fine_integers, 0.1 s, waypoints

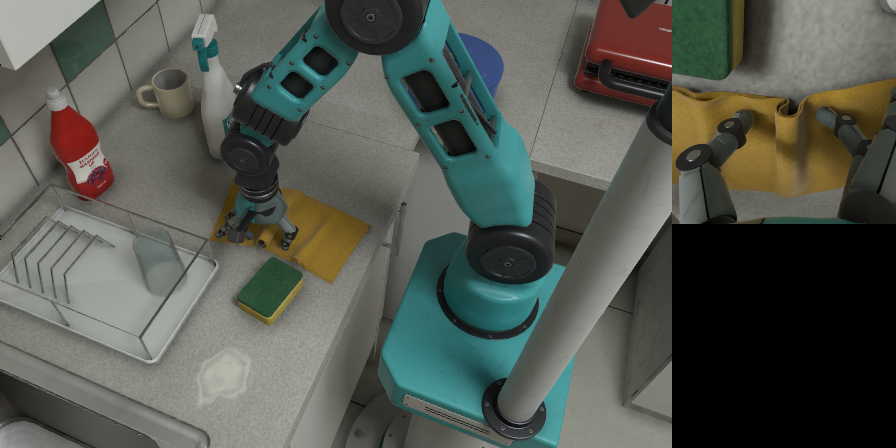R 390 50 16, 0 -1 -100, 100 7 0, 49, tips 0 -32 122, 19 79 115, 0 32 123, -19 79 115. Camera 47 579 833, 24 -58 -78, -92 -39 0
39030,4980,1589,21428,22925,-137,4864,0,-3176,12235,1934,7854,11471,0,3168,12310,-1935,7853,11471

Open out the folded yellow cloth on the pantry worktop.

39328,4787,1489,21725,22645,-138,9480,0,-5576,12135,1935,8616,10858,0,5568,12310,-1935,8616,10859
